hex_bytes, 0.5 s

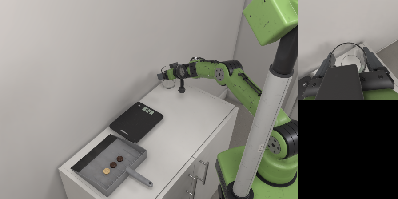R 90 1025 1305, -39 62 68, 87 0 49, 83. Camera 1128, 0 68 74, 100 0 0

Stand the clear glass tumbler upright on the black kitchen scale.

76E60C74288180578E385
